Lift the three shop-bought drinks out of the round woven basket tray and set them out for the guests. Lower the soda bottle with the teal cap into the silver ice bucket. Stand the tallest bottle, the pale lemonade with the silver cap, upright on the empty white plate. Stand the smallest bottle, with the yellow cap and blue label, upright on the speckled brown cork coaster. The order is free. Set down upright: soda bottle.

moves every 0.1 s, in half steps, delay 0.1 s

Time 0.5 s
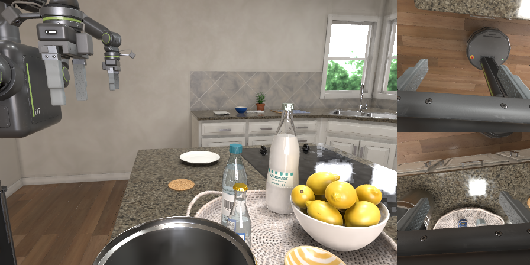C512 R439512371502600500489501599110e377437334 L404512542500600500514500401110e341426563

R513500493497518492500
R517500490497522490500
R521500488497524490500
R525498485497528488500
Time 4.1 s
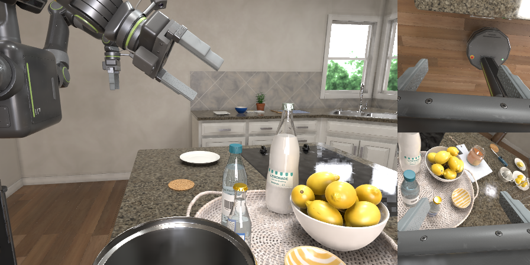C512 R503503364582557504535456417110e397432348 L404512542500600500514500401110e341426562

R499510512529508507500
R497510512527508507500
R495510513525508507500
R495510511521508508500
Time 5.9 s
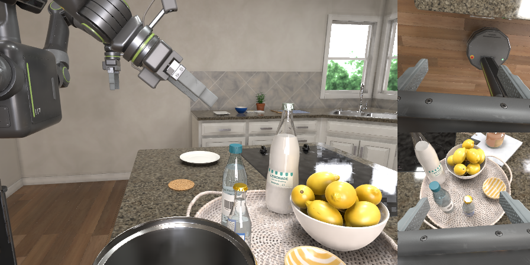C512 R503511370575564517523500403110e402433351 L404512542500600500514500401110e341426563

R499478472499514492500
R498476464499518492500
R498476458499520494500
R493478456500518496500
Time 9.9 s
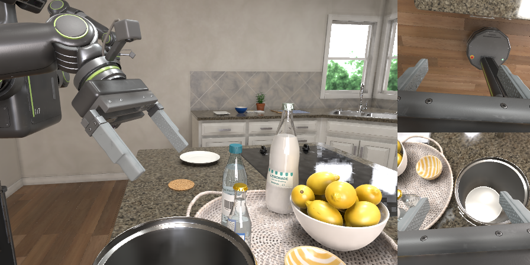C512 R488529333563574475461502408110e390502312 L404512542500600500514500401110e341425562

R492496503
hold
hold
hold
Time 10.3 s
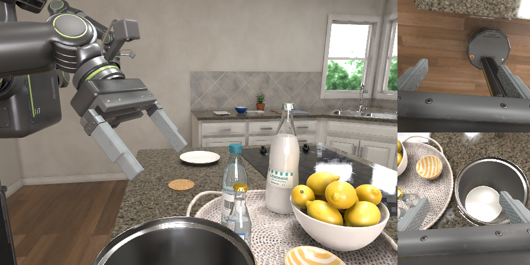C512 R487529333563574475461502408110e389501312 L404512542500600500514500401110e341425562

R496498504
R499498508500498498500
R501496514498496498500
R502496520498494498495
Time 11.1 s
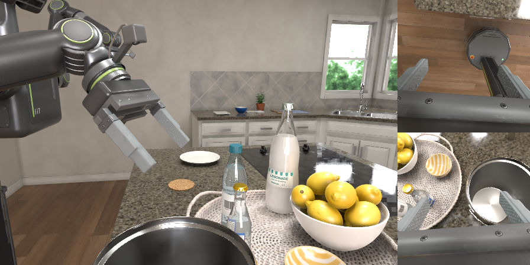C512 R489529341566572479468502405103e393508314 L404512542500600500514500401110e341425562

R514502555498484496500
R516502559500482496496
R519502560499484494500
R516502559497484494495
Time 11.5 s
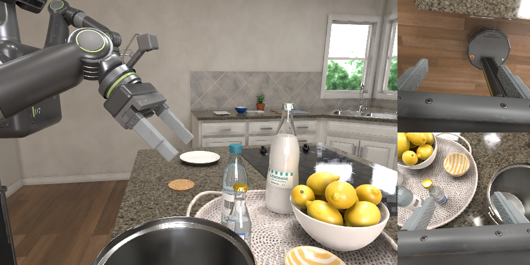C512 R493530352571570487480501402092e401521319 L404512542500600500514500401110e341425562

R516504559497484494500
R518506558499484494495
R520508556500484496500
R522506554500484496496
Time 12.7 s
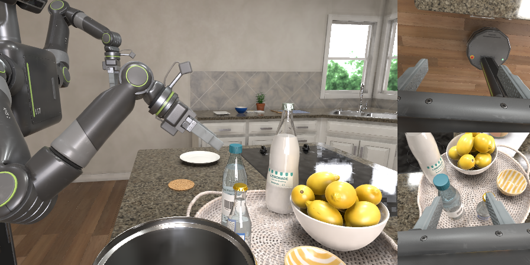C512 R511536387578561511514500401067e421550351 L404512542500600500514500401110e341426563

R535520541502490496500
R536522534500492496500
R535524528500494496500
R535524524500496496497
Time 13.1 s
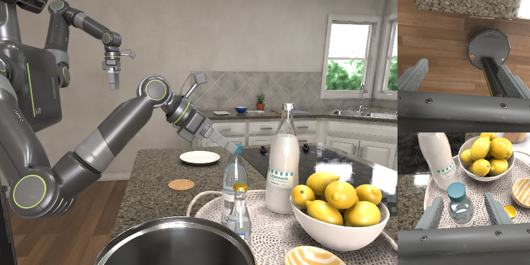C512 R519541396579559516520499402064e424555362 L404512542500600500514500401110e341426563

R532522519502496496500
R526518513
R519516510
R515512506
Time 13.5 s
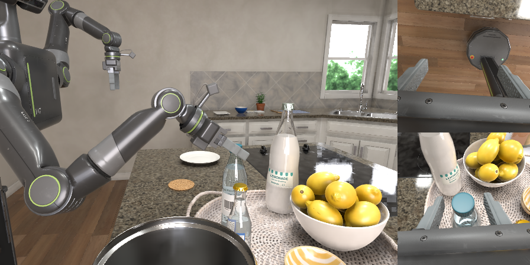C512 R527546400580558518523500403061e426557369 L404512543500600500514500401110e340426563

R510508503
R506502499
R502500498
hold
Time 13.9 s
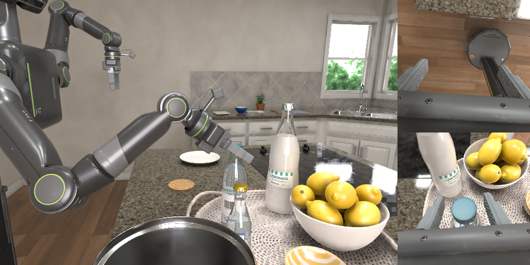C512 R529548400580558518523500403061e427557371 L404512543500600500514500401110e340426563

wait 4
R498498498
hold
R498498498
hold
hold
R498498498500500500460
R498498498500500500460
R498498500500500498460
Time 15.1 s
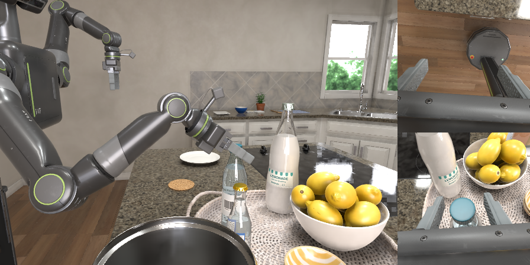C512 R529548400580558518523500403061e427557371 L404512543500600500514500401110e340426563

R498498500500500498460
R496498500500500500460
R498498498500500500469
R498498498
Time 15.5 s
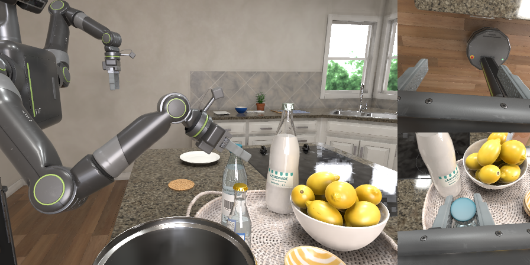C512 R529548400580557518523499403030e427557371 L404512543500600500514500401110e340426563

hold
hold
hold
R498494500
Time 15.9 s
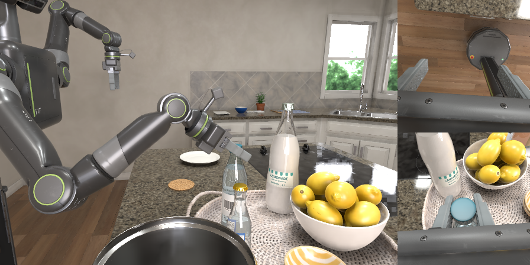C512 R529548400580557518522499403030e427557371 L404512543500600500514500401110e340426563

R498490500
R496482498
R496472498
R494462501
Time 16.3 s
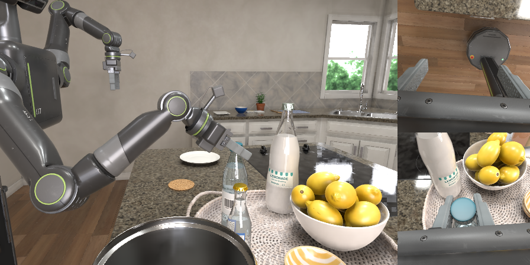C512 R529547400580557518522499403030e427556371 L404512542500600500514500401110e340426563

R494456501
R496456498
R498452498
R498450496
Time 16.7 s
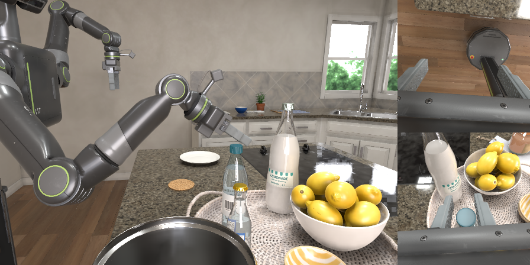C512 R529537400580557518523499403032e431552370 L404512543500600500514500401110e340426563

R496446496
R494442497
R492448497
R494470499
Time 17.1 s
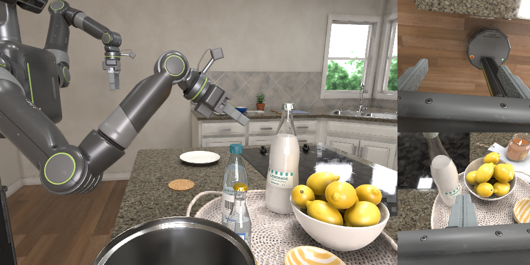C512 R528525399580557518523499403000e436546368 L404512542500600500514500401110e340426563

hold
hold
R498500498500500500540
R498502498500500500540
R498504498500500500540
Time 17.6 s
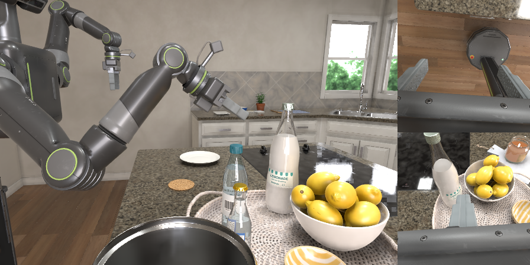C512 R528523399580557518523499403000e437543368 L404512542500600500514500401110e340426563

R496508500500500500540
R496512500500500500540
R498516500500500500540
R498520500500500500533
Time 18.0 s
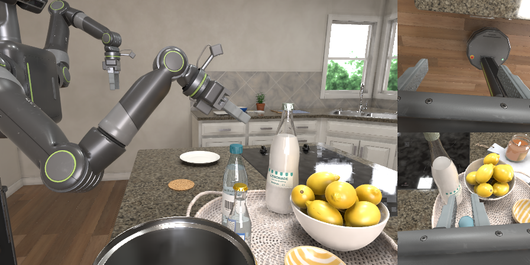C512 R528525399580558518523499403029e436545368 L404512542500600500514500401110e340426563

R500524500
R500526498
R500528498
R500528500
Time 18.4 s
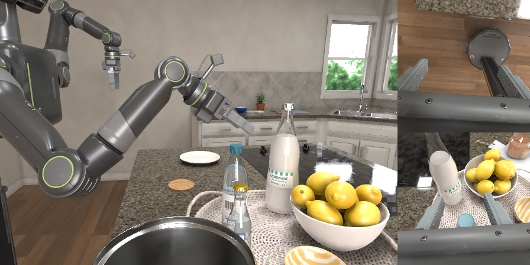C512 R528531399580558518523499403062e434548368 L404512542500600500514500401110e340426563

R500530500
R498528500
R496528500
R498528500
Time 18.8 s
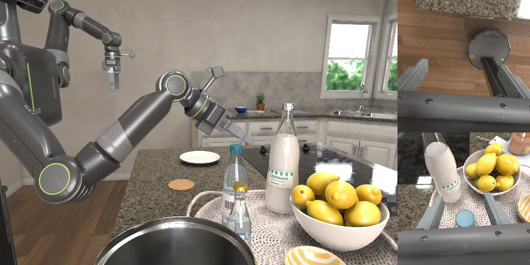C512 R529538399580558518523499403062e431551369 L404512542500600500514500401110e340426563

R498526500
R498526500502500500500
R498524500
R498520498
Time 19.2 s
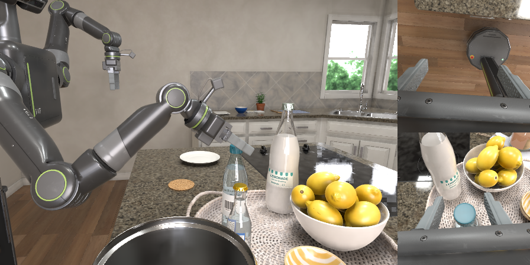C512 R529544400580557518523500403062e429555370 L404512542500600500514500401110e340426563

R500518498
R500514500
R498510500
R496506500
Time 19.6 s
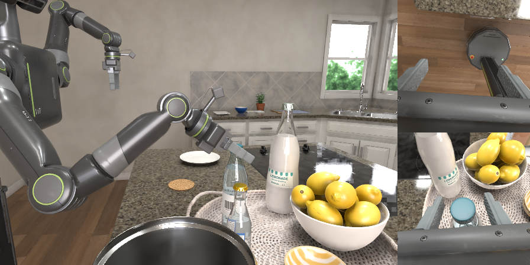C512 R529548400580557519523500403062e427557371 L404512542500600500514500401110e340426563

hold
R498500500
hold
hold
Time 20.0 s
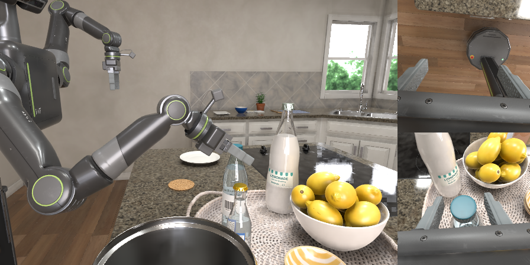C512 R529549400580557519523500403062e426557371 L404512542500600500514500401110e340426563

hold
R498498498500500500460
R498498498500500500460
R498498498500500500460
hold
R498498500500500500460
R498498500500500500460
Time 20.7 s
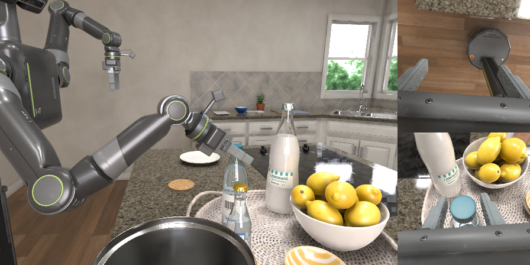C512 R529549400580558519523500403044e427557371 L404512542500600500514500401110e340426563

R496498500500500498470
hold
R498498498500500500500
hold
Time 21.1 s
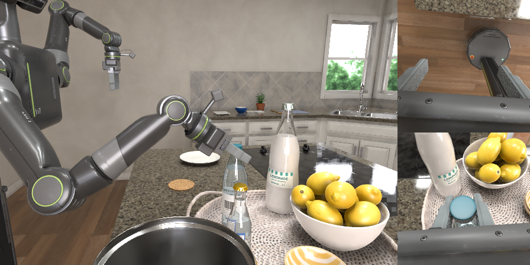C512 R529549400580557518523500403030e426557371 L404512542500600500514500401110e340426563

hold
hold
hold
hold
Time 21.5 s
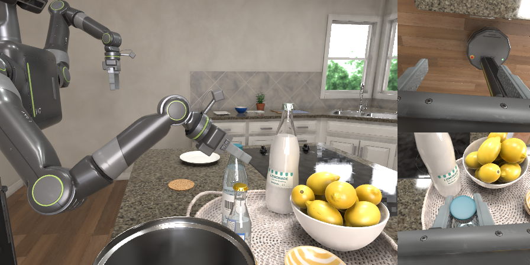C512 R529549400580557519523500403030e427557371 L404512543500600500514500401110e340426563

R498496500
R498494500
R498490500
R498486500
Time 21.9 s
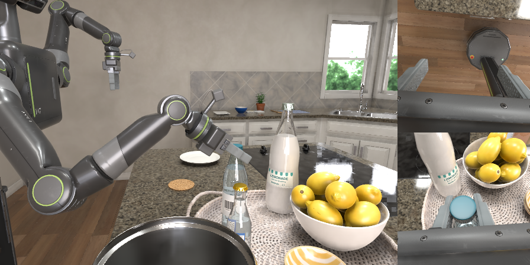C512 R529549400580558518523500403030e427557371 L404512542500600500514500401110e340426563

R496482500
R494482501
R496486500
R496488498
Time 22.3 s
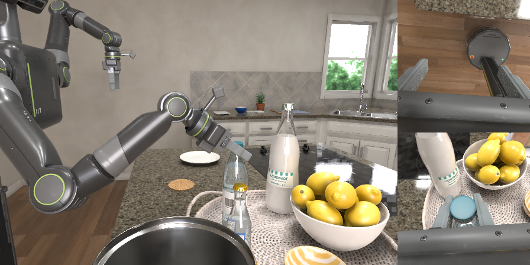C512 R529547400580557518522500403030e427556371 L404512542500600500514500401110e340426563

hold
hold
hold
R496494500
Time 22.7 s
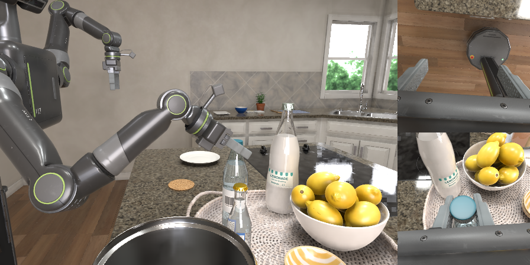C512 R529546399580557518523500403030e428556370 L404512542500600500514500401110e340426563

R496490500
R496484500
R496478498
R496474496
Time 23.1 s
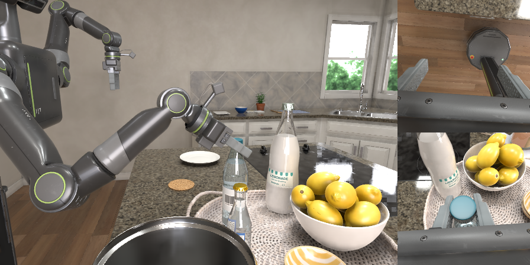C512 R529545400580557518523500403030e428555370 L404512542500600500514500401110e340426563

R496468496
R496462498
R496456500
R496450500
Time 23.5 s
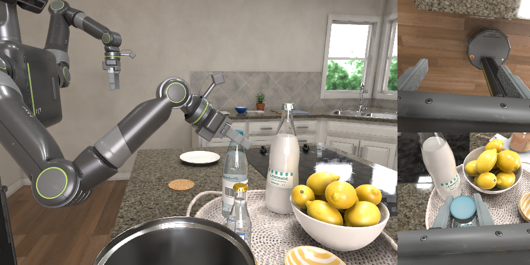C512 R529539399580557518523500403030e431552369 L404512542500600500514500401110e340426563

R494444499
R494442499500502500500
R494438499
R494438497
